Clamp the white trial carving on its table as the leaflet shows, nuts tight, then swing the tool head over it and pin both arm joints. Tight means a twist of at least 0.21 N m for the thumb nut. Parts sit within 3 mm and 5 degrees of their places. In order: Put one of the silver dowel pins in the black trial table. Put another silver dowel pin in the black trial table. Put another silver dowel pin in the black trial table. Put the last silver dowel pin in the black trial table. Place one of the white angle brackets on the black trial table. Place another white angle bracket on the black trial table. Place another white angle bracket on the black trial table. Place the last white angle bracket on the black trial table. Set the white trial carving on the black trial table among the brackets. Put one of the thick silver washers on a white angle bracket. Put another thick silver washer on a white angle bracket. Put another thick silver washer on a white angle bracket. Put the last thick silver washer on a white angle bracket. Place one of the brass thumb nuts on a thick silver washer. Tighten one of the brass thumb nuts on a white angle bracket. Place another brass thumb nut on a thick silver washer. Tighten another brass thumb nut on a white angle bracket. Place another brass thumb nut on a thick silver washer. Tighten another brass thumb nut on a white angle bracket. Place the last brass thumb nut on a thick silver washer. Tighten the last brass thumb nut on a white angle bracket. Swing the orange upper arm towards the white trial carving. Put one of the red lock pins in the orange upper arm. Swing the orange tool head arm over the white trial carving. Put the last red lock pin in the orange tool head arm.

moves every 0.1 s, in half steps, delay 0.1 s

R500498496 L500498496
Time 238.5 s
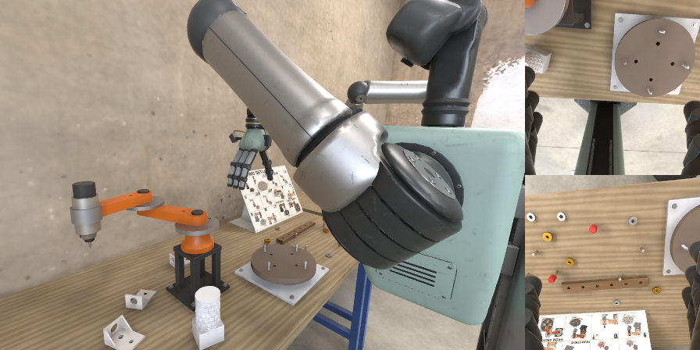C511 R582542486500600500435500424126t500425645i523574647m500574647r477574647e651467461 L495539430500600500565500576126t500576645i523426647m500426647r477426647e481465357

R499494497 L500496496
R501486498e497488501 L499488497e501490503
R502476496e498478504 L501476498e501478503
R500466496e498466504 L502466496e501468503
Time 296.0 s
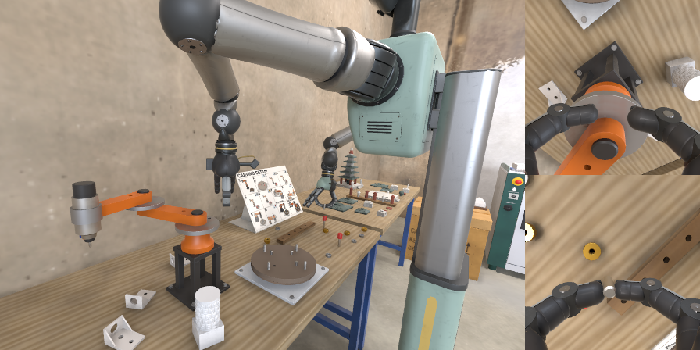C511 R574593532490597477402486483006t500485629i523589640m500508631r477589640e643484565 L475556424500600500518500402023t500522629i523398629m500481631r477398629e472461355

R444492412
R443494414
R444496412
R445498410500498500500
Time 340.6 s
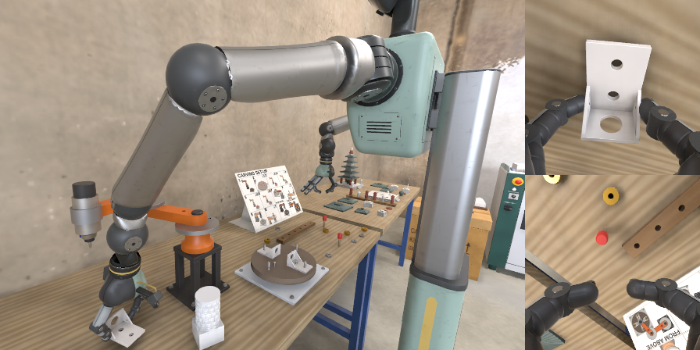C511 R579579550501600500402501481022t500479629i523601630m500519631r477602629e644477566 L421611375481598507462499407041t500530644i523414642m500471646r477415643e478482345

L515398497502510501500
L523396496501516498500i500499499m500539483r500503501
L529396498501520498500
L539400499503524499500i500498499r500505502
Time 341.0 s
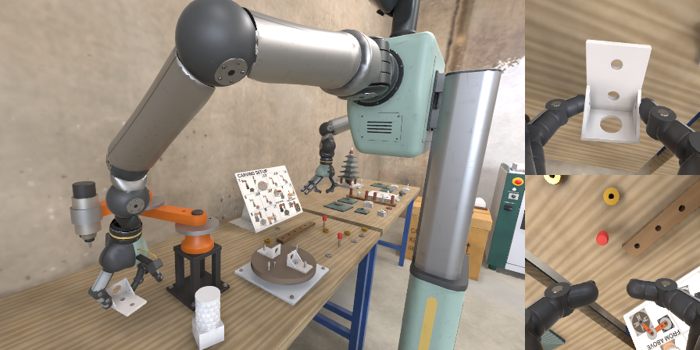C511 R579579550501600500402501481022t500479629i523601630m500519631r477602629e644477566 L427586375482598511450501413041t500530644i523413641m500471646r477418643e488474331

L553406499505528498500i500502501r500505502
L568420501505534498500
L584436505504540497500i500502501e561502456
L592458512505544496500i500502501
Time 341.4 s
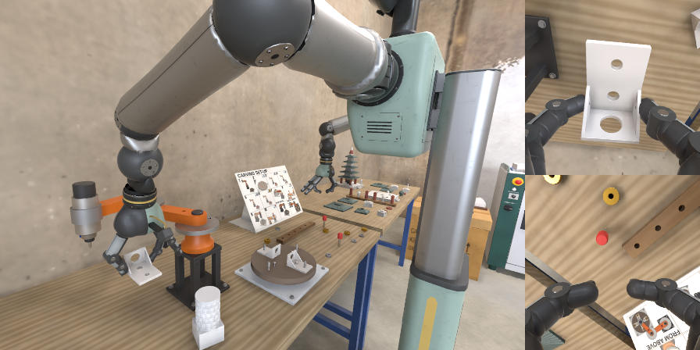C511 R579579550501600500402501481022t500479629i523601630m500519631r477602629e644477566 L440572375486598517432503427041t500530644i523415642m500471646r477422645e502472319

L594476524505546496500
L594492536502546496500
L591504546500544496500i500502501
L589510554498544495500
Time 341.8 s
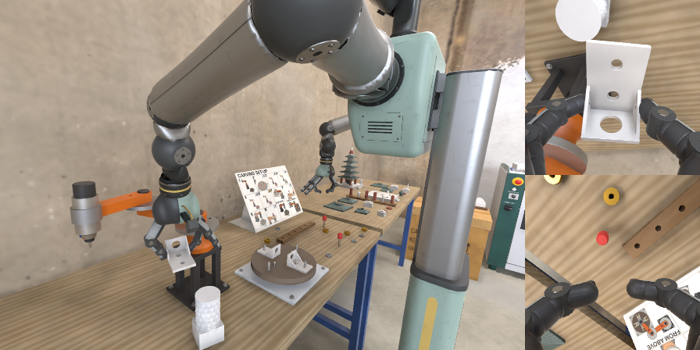C511 R579579550501600500402501481022t500479629i523601630m500519631r477602629e643477566 L462570384497597522410507457041t500530644i523416643m500471646r477422645e509472315

L587512562497542496500e475504516
L582512566496540500500e462504523
L578512570497538501500i500502501e452504533
L576512574496538500500
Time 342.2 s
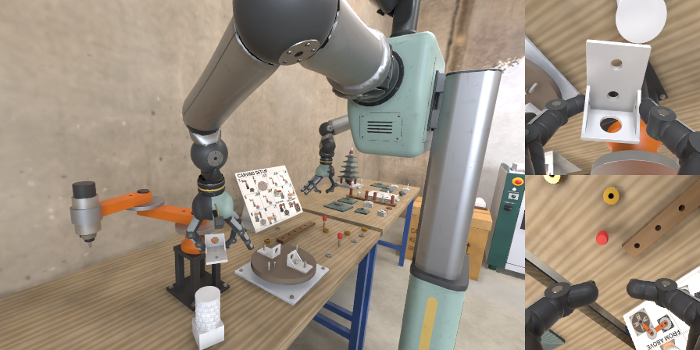C511 R579579550501600500402501481022t500479629i523601630m500519631r477602629e643477566 L478573396503598520402506483041t500530644i523417643m500471646r477422645e501472319

L569512577496538503500
L568512579496538503500
L567510578496538503500
L568510579498540504500
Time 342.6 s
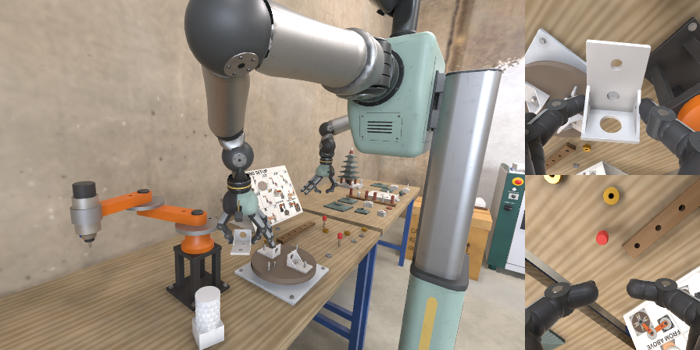C511 R579579550501600500402501481022t500479629i523601630m500519631r477602629e643477566 L492576413506599515401504511041t500530644i523419644m500471646r477422645e484474335

L574512577500542504500e425516612
L575516576500544504500e430520626
L570522575500544504500e439524635
L561536568501544503500e458534625
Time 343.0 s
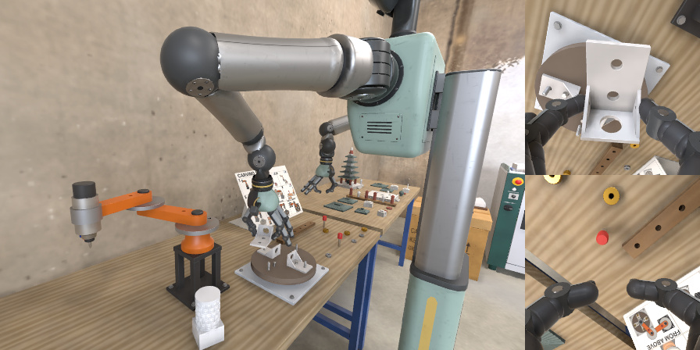C511 R579579550501600500402501481022t500479629i523601630m500519631r477602629e644477566 L508581430507599512410501543041t500530644i523419644m500471646r477422645e470479362

L545552550501538503500e478542598
L531562531502530501500e493542567
L514558512502520501500e500532534
L504546500502510501500
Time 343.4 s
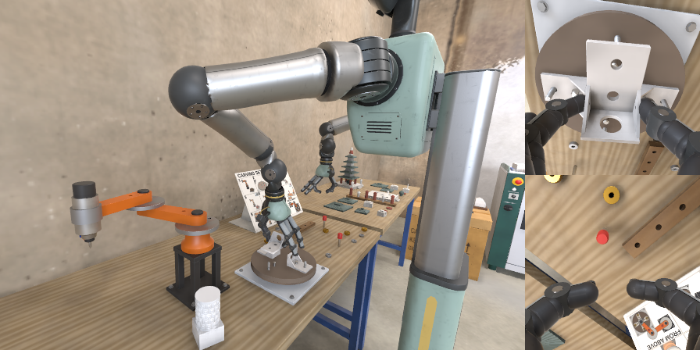C511 R580579550501600500402501481022t500479629i523601630m500519631r477602629e644477566 L515593438508599511422500562041t500530644i523419644m500471646r477422645e467487378

L502532496502504501500
L502518496
L501506498
L500500500
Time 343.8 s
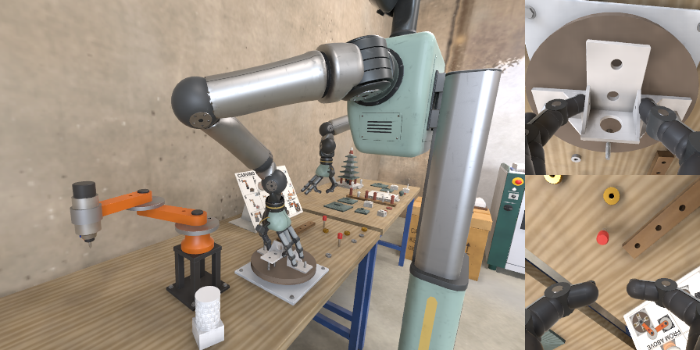C511 R580579550501600500402501481022t500479629i523601630m500519631r477602629e644477566 L515599438508599511423499564041t500530644i523419644m500471646r477422645e468490378

hold
hold
L499498497
L497502496500498500500
L497506496
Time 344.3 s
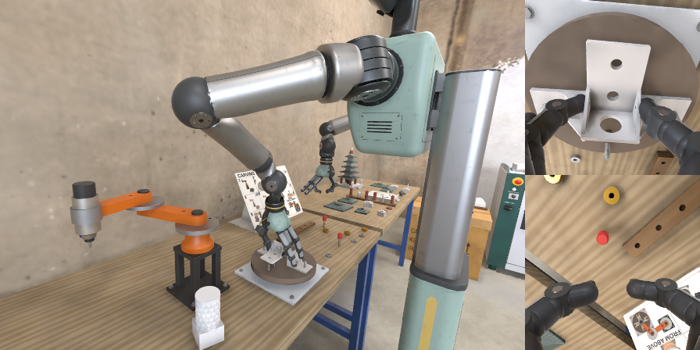C511 R580579550501600500402501481022t500479629i523601630m500519631r477602629e644477566 L515599438508599511423499563041t500530644i523419644m500471646r477422645e468490378

L497508496498498499500
L499510497
L501510498
L501508498
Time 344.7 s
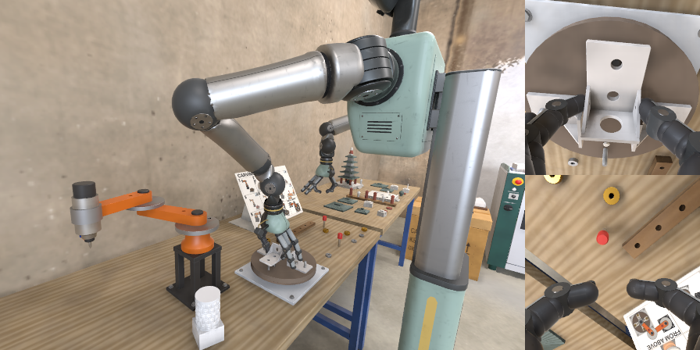C511 R579579550501600500402501481022t500479629i523601630m500519631r477602629e644477566 L514601438509599511422500563041t500530644i523419644m500471646r477422645e468492378

L500510496
L500512496
L497512496
L497512496
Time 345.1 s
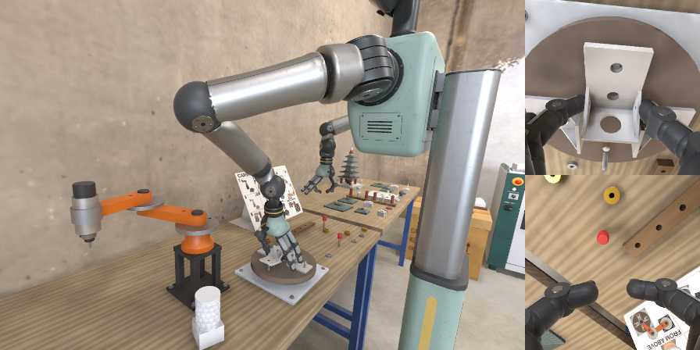C511 R580579550501600500402500481022t500479629i523601630m500519631r477602629e644477566 L514603438509599511422500563041t500530644i523419644m500471646r477422645e468493379

L498512495
L498512495
L500510496
L500510496
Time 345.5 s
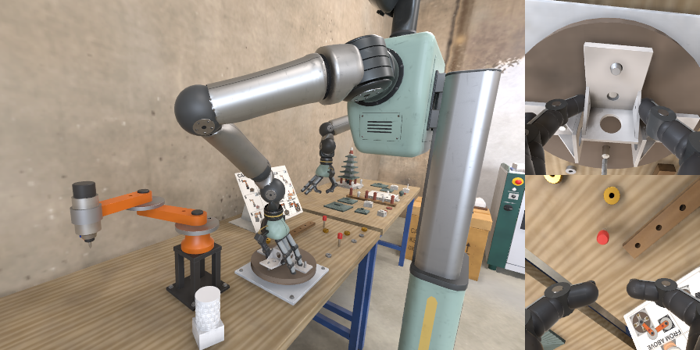C511 R580579550501600500402501481022t500479629i523601630m500519631r477602629e644477566 L514606438509599511422500563041t500530644i523419644m500471646r477422645e469494379

L499508497
L497504496
hold
hold
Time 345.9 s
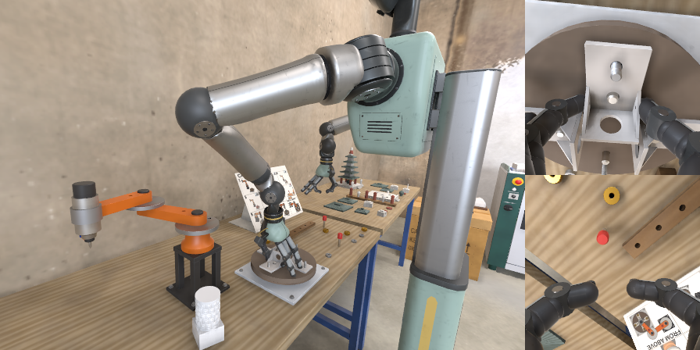C511 R580579550501600500402501481022t500479629i523601630m500519631r477602629e644477566 L514607438509599511422500563041t500530644i523419644m500471646r477422645e469495379

L501498498
hold
hold
hold
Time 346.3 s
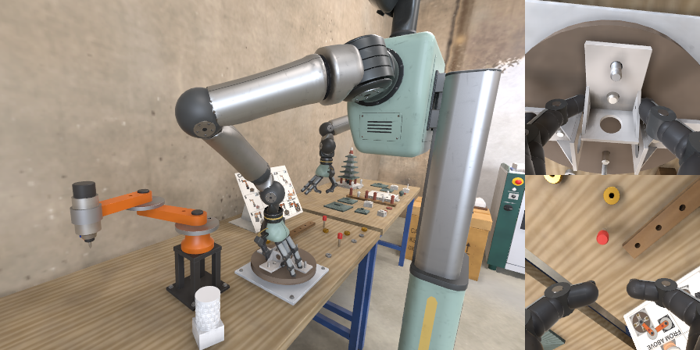C511 R580579550501600500402501481022t500479629i523601630m500519631r477602629e644477566 L514607438509599511422500563041t500530644i523419644m500471646r477422645e469495379

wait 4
Lt500482495m500529490
Lt500495499m500509498
Lt500501500m500500501
Lm500499500
hold
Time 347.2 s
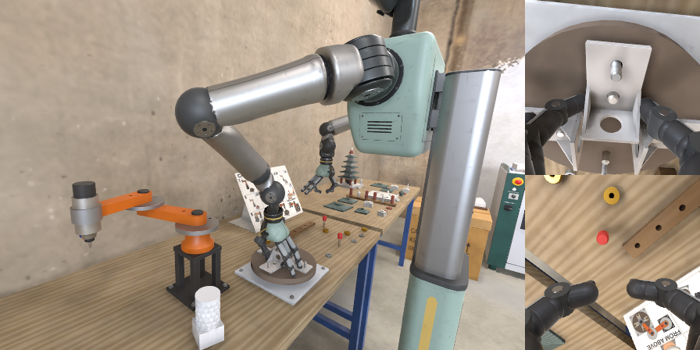C511 R580579550501600500402501481022t500479629i523601630m500519631r477602629e644477566 L514607438509599511422500563045t500532644i523419644m500470647r477422645e469495379

Lt500501500m500500499
Lt500503500m500498500
Lt500508500i500492495m500493500r500491495
Lt500509500i500487492m500492500r500483491
Lt500506500i500487492m500494500r500483491
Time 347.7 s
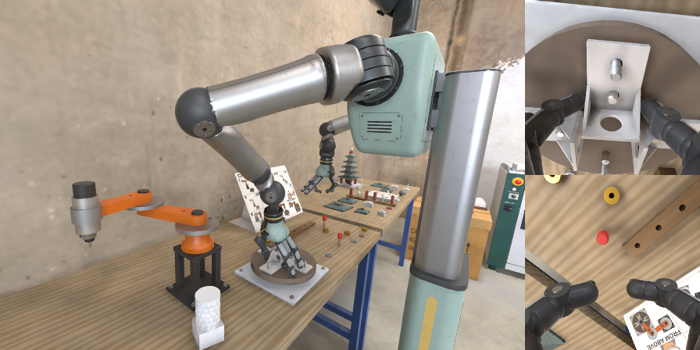C511 R580579550501600500402501481022t500479629i523601630m500519631r477602629e644477566 L514607438509599511422500563059t500539644i523410639m500463646r477411639e469495379

Li500487491r500487492
Li500490492r500491493
L501496498
L499486497
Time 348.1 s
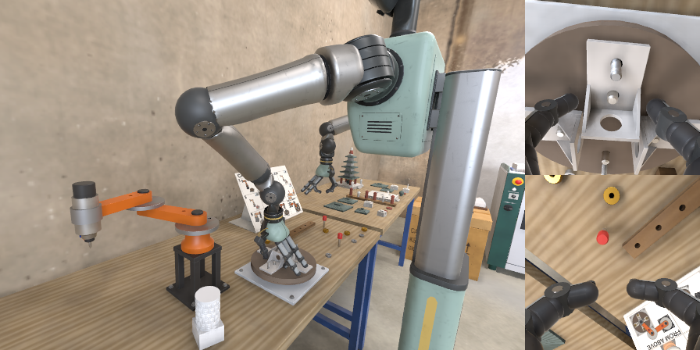C511 R580579550501600500402501481022t500479629i523601630m500519631r477602629e644477566 L514607438509599511422500563061t500540644i523400632m500461646r477401632e469495379

L497472494500502500500i500497497r500497497
L487458482499508502500i500496497
L477450467497516505500r500498498
L463458443496522507500r500496497
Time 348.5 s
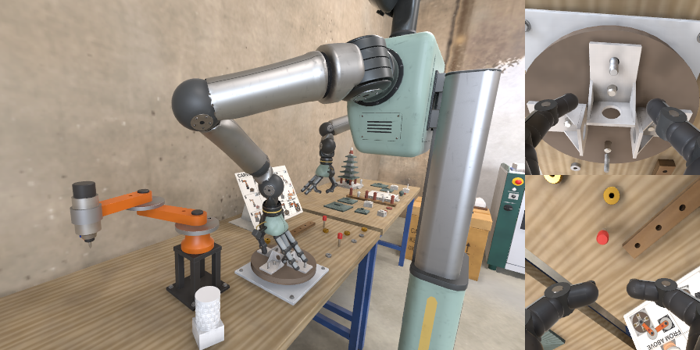C511 R580579550501600500402501481022t500479629i523601630m500519631r477602629e644477566 L511599434507599509426499567061t500540644i523398630m500461646r477401632e468489375

L453470424497526510500i500499499
L447476414497526510500r500497497
L444478412497524510500r500499499
L441478413498520508500
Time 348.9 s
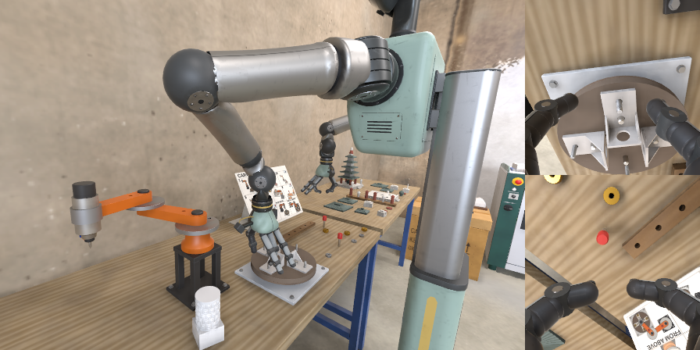C511 R580579550501600500402501481022t500479629i523601630m500519631r477602629e644477566 L500593417502600506440496580061t500540644i523397629m500461646r477397629e473481354

L442476415499516506500
L439476421499512506500
L436476421499510506500
L436478421500508504500
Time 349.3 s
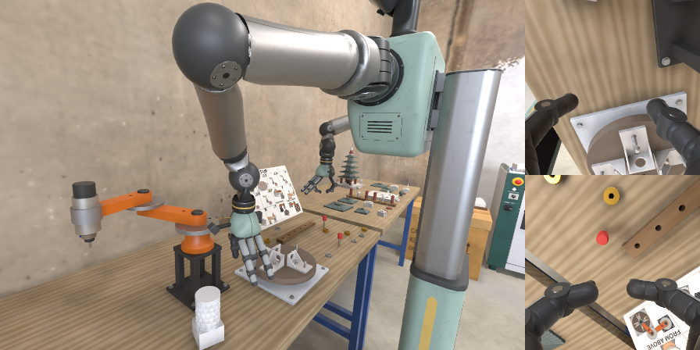C511 R579579550501600500402501481022t500479629i523601630m500519631r477602629e643477566 L484587397498600506450494586061t500540644i523397629m500461646r477397629e486475333

L434482420
L432490424498504499500
L429496429498504499500
L427502430496504500500e518500487
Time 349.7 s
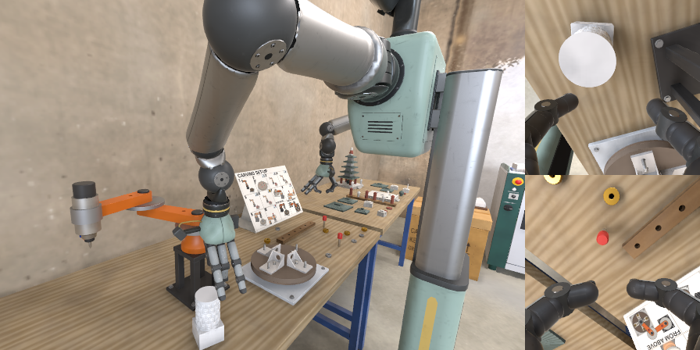C511 R580579550501600500402501481022t500479629i523601630m500519631r477602629e643477566 L471586383498600506452494588061t500540644i523397629m500461646r477397629e496472323

L428506428496506500500e508502493
L430508436496508498500e497504505
L437510440496506498500
L447510450496506500500
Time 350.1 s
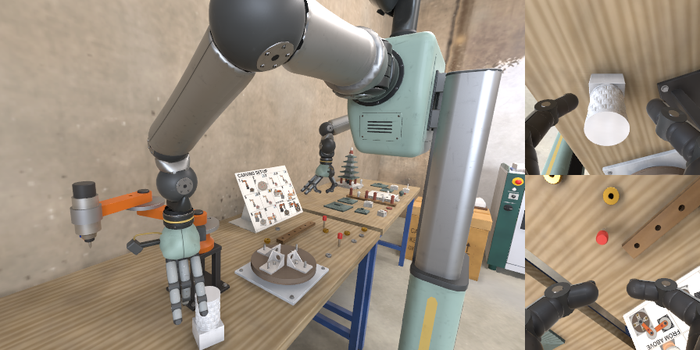C511 R579579550501600500402501481022t500479629i523601630m500519631r477602629e643477566 L454588367500600503457498590061t500540644i523397629m500461646r477397629e497473323

L460508460495506502500
L472506473496506503500
L483504481499506502500
hold
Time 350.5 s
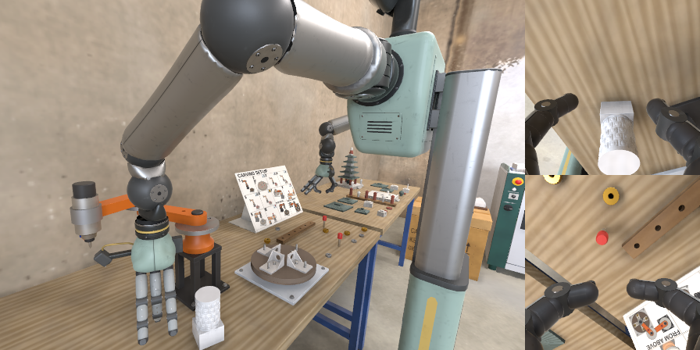C511 R579579550501600500402501481022t500479629i523601630m500519631r477602629e643477566 L448590362500600501461499592061t500540644i523397629m500461646r477397629e495473325

L501498498
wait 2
L502500501
R503510499e500512500 L502510501e496512503
R503528499e500530500 L503526499e496530503
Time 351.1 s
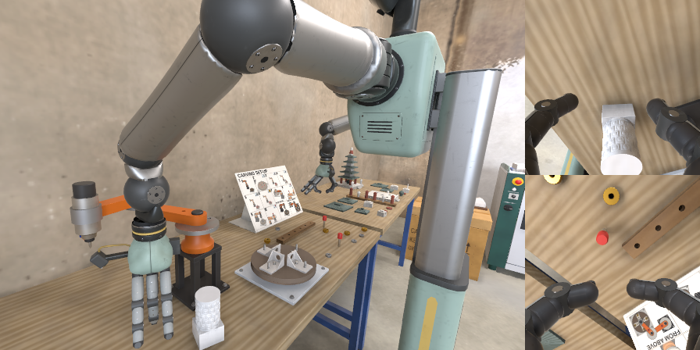C511 R579580550501600500402501481022t500479629i523601630m500519631r477602629e643478566 L448591362500600501461499592061t500540644i523397629m500461646r477397629e494474325

R503542499e500542500 L503540499e496540503
R502546501e497542501 L503546499e495542504
R502542501e497540501 L503542499e495540504
R503532499e500536500 L503530499e500538500
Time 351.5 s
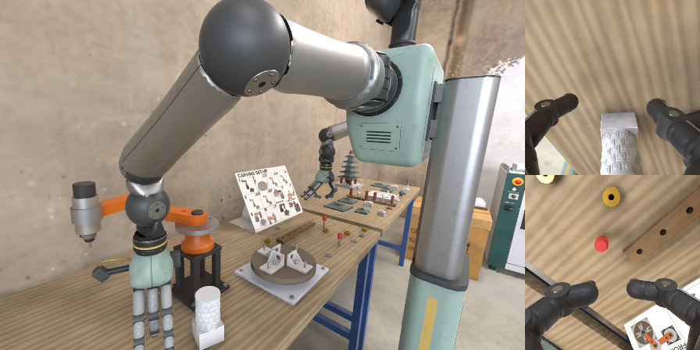C511 R579589550501600500402501481022t500479629i523601630m500519631r477602629e643487566 L448599362500600501461499592061t500540644i523397629m500461646r477397629e494483325

R503516499e502522501 L500512500e501526498
L503500499
hold
hold
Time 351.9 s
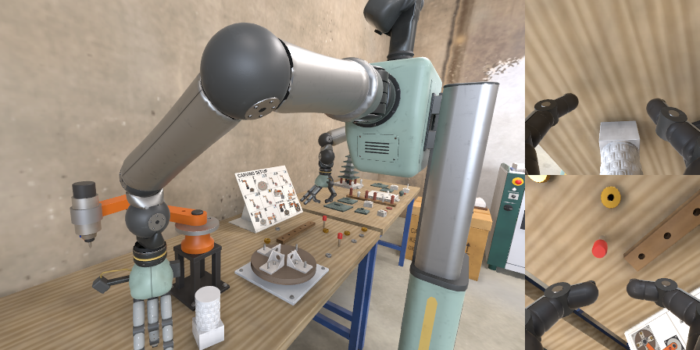C511 R579592550501600500402501481022t500479629i523601630m500519631r477602629e644489566 L448602362500600501461499592061t500540644i523397629m500461646r477397629e495486324

hold
L500484500500502500500
L496470495501504498500
R503498499 L482468483500512496500
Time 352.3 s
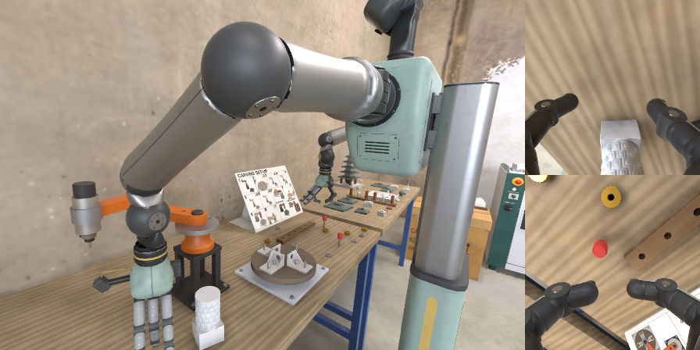C511 R579592550501600500402501481022t500479629i523601630m500519631r477602629e643489566 L447600362500600501462499592061t500540644i523397629m500461646r477397629e496485324

L465476469502522492500
L445490456504530489500
L432506442502534488500
L429514438501534487500
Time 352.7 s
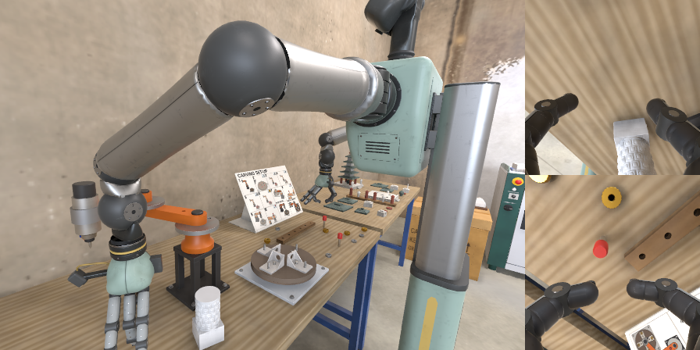C511 R580592550501600500402501481022t500479629i523601630m500519631r477602629e643489566 L436597352508600502482499598061t500540644i523397629m500461646r477397629e489486330

L432514437501532487500
L440514444500530488500
L447516448499528490500e433542618
L459522463498522495500
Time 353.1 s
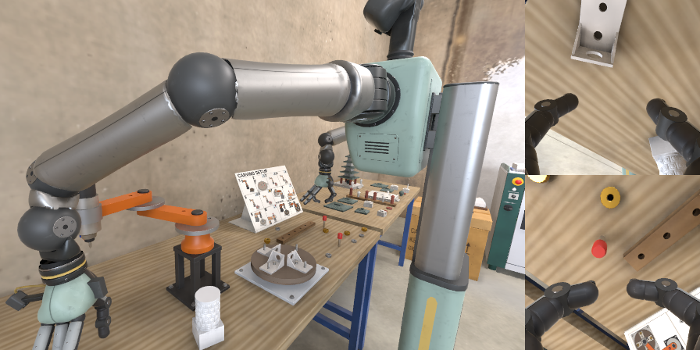C511 R579592550501600500402501481022t500479629i523601630m500519631r477602629e644489566 L424601342518598501502499600061t500540644i523397629m500461646r477397629e474493352

L469530481498516499500
L491538491498508499500
L499532497
L504518497
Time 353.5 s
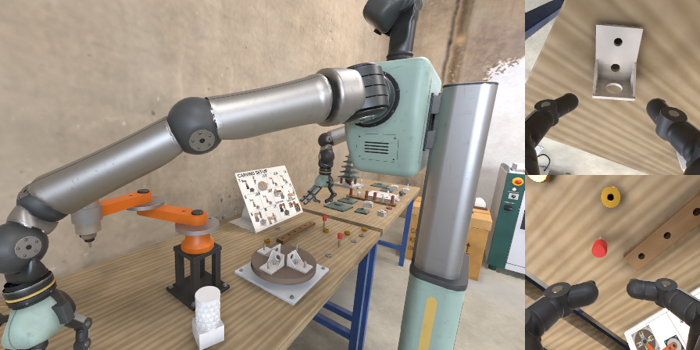C511 R579592550501600500402501481022t500479629i523601630m500519631r477602629e644489566 L419608338521598498512499599061t500540644i523397629m500461646r477397629e471504364

L504506500
hold
hold
L503500499
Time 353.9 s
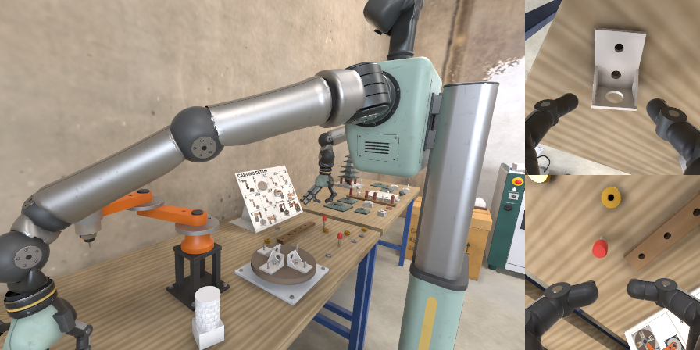C511 R579592550501600500402501481022t500479629i523601630m500519631r477602629e644489566 L419610338520598498512499599061t500540644i523397629m500461646r477397629e472505364

L504510502498502499500
L504520505
L506530506
L506534501
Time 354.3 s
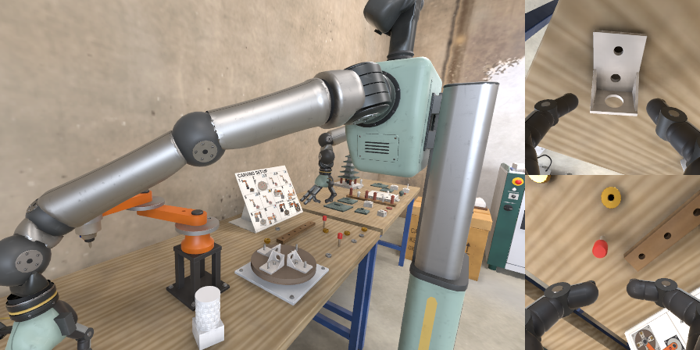C511 R579592550501600500402501481022t500479629i523601630m500519631r477602629e644489566 L419614338521598497513500599061t500540644i523397629m500461646r477397629e472509367

L504528500
L504518502
L504508502
hold
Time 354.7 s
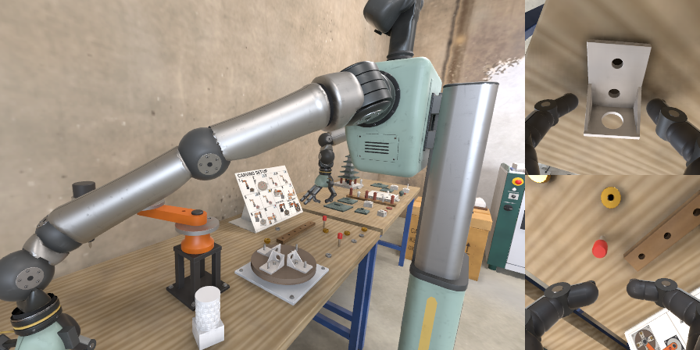C511 R579592550501600500402501481022t500479629i523601630m500519631r477602629e644489566 L419619339521598497513500599061t500540644i523397629m500461646r477397629e474515368

hold
hold
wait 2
L504496500
hold
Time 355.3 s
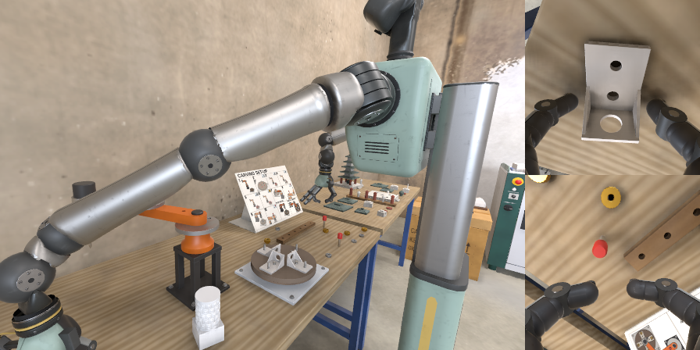C511 R579592550501600500402501481022t500479629i523601630m500519631r477602629e644489566 L419619338521598497513500599061t500540644i523397629m500461646r477397629e474514368

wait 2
Lt500497500m500503500
Lt500493500m500507500
Lt500490500m500510500
Lt500488500m500512500
Lt500497500i500501501m500505499r500501501
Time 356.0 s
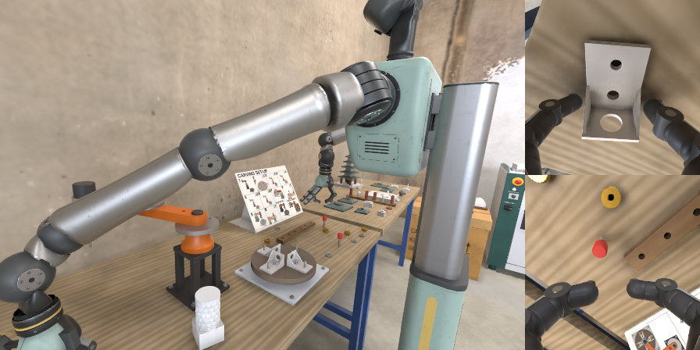C511 R579592550501600500402501481022t500479629i523601630m500519631r477602629e644489566 L419619339521598497513500599046t500533644i523397629m500469646r477397629e474514368

Lt500489498i500504504m500517496r500505504
Lt500480494i500506505m500531488r500506505
Lt500474492i500506505m500538484r500506505
Li500506505r500506505
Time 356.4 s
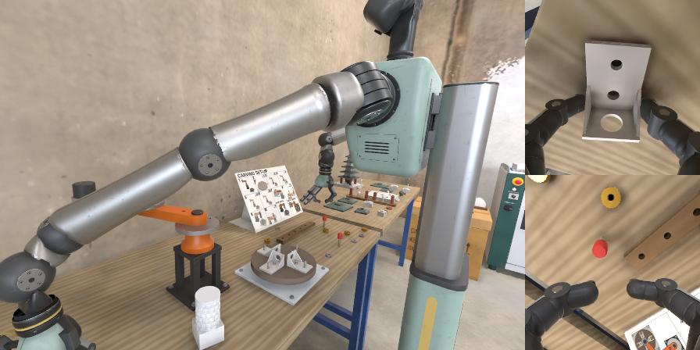C511 R579592550501600500402501481022t500479629i523601630m500519631r477602629e644489566 L419619338521598497513500599042t500531644i523401633m500471646r477401632e474514368

Lt500473491i500506505m500539483r500506505
Li500507505r500507505
Lr500507505
hold
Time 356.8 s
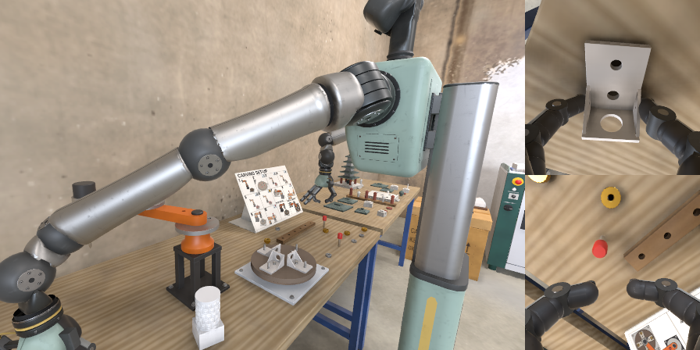C511 R579592550501600500402501481022t500479629i523601630m500519631r477602629e644489566 L419619339521598497513500599041t500530644i523409638m500471646r477408638e474514368

L504488500t500474491i500504502m500538484r500505503
L504470502i500505503
L510452508499504502500
L524432522499510502500i500505503r500503501
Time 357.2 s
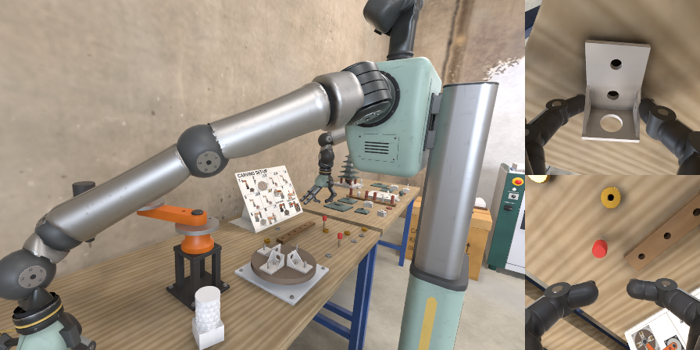C511 R579592550501600500402501481022t500479629i523601630m500519631r477602629e644489566 L420615339520598497514500599041t500530644i523414642m500471646r477414642e472507365

L540426543500514500500
L551428556499514502500r500503502e531422407
L557432561499514502500r500505502e539452417
L564436565499514502500e541466429
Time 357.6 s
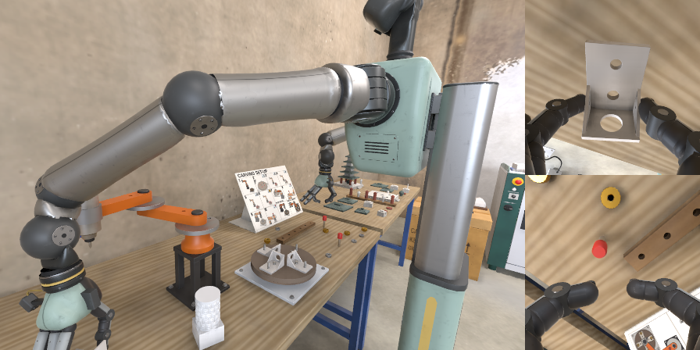C511 R580592550501600500402501481022t500479629i523601630m500519631r477602629e644489566 L429600350518598494524502597041t500530644i523418644m500471646r477418643e478489344

L570446568499516502500r500502501
L574452573501518503500r500502501
L577458572501518503500
L578460570504518502500
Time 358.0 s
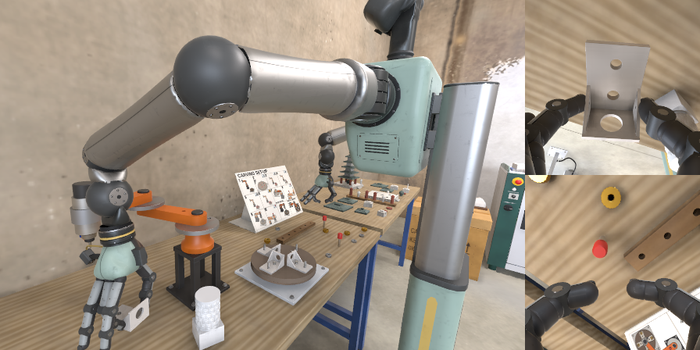C511 R579592550501600500402501481022t500479629i523601630m500519631r477602629e644489566 L442591363515599491535503594041t500530644i523418644m500471646r477421645e486485333

L583464569504520502500
L584470567504522502500
L586472568502522501500
L588474569503522499500
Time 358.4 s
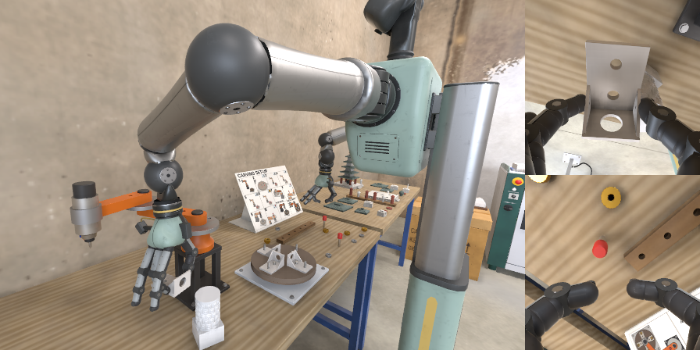C511 R579592550501600500402501481022t500479629i523601630m500519631r477602629e643489566 L462583379510599491551503586041t500530644i523418644m500471646r477422645e489484330

L588476569503522499500
L583478569503522499500
Re496500503 L583482569503522499500e465494538
L583488573503522499500e454490555
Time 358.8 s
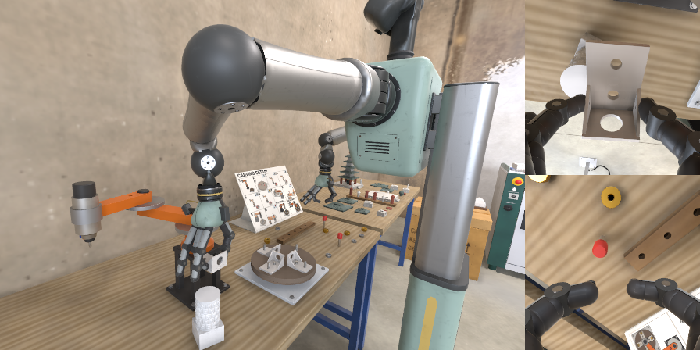C511 R580592550501600500402501481022t500479629i523601630m500519631r477602629e643489566 L478579393509599491563502577041t500530644i523418644m500471646r477422645e485484335

L581488577501520498500
L585490579500518496500
Re497500501 L577492579500516496500e438476617
L576496578499516497500e442472637
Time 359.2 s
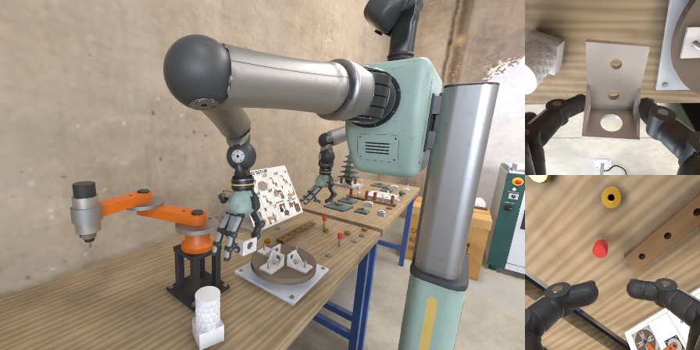C511 R579592550501600500402501481022t500479629i523601630m500519631r477602629e643489566 L496577409509599490574501567041t500530644i523418644m500471646r477422645e472481355

L571498578497514496500e452474645
L572502581497514496500e467476660
L567502581497514496500e484484658
L562502578497512496500e499496643
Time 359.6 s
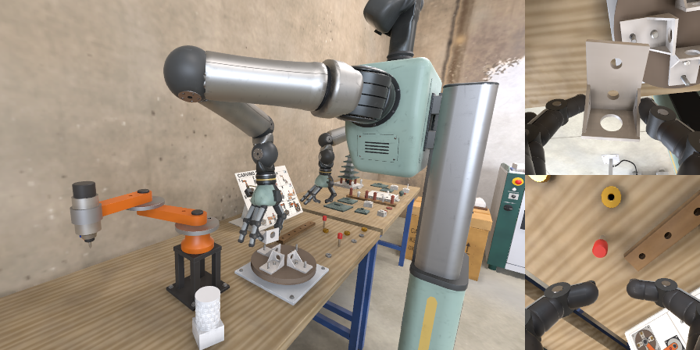C511 R579592550501600500402501481022t500479629i523601630m500519631r477602629e643489566 L511578426509599486581501558041t500530644i523418644m500471646r477422645e464476389

L556504572497510496500
L547502560497510496500
L537502548497510496500
L527500533499510497500e517494560
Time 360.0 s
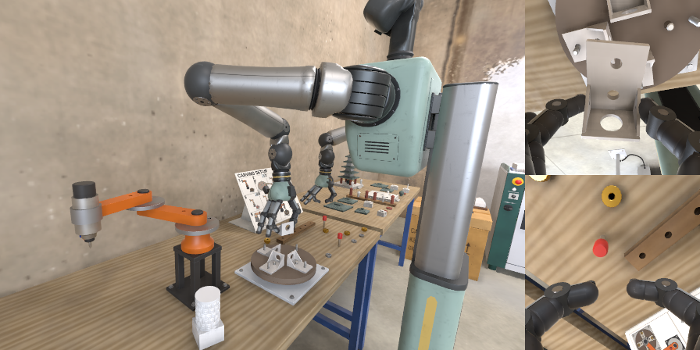C511 R580592550501600500402501481022t500479629i523601630m500519631r477602629e643489566 L522579442510598483586500552041t500530644i523418644m500471646r477422645e467477412

L516500516500508500500e511488538
L506498506e506490517
hold
L499498497
